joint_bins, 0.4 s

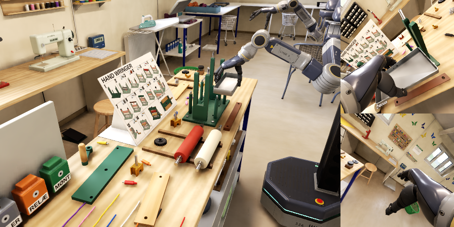R joints 82 70 -52 116 62 -74 19, 489 -359 313, 42 0 -91, 91 1 42, 96, tips 15 -12 123, 21 106 124, 4 106 125, -13 107 122, -28 104 102. L joints 81 69 -65 90 67 -76 -1, 494 453 167, -1 1 -100, -100 2 1, 79, tips 15 0 124, 21 -94 125, 4 -94 126, -12 -94 122, -27 -92 108. Torso joints 606. Base. Camera 279 1596 600, 36 -81 -47, -91 -41 0

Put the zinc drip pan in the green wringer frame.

128 128 128 128 128 128 128 255 128 128 128 128 128 128 128 128 128 128 128 128 128 128 128 115 131 129 114 126 132 128 170 129 129 128 128 128 128 128 128 128 128 128 128 128 127 129 128 128 128 128
